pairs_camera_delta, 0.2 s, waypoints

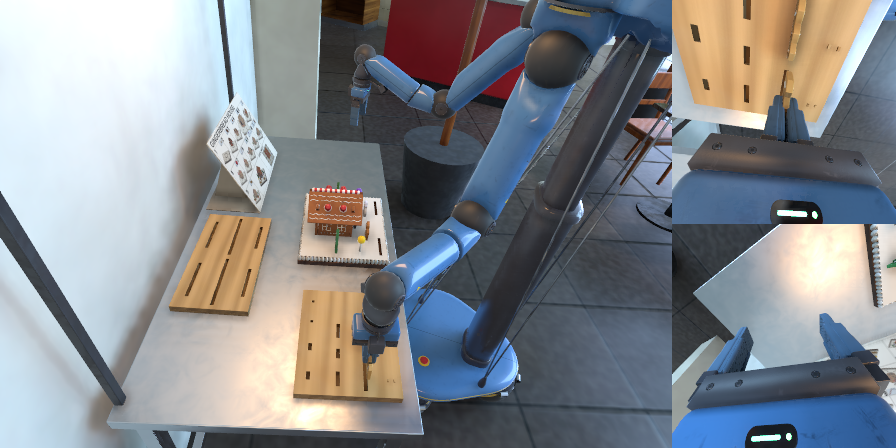R 85 -412 1470, -7 76 65, -33 59 -73, 94. L 75 297 866, -7 76 64, 100 6 4, 8. Base. Camera 872, 7 -76 -65

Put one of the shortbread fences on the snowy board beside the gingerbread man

R: position x=+0 y=+0 z=+0 | L: position x=+6 y=-41 z=+6 rotation rx=-0.6 ry=-1.0 rz=-1.2 grip=-8 | base forward=+0 left=+0 turn_left=+0.0
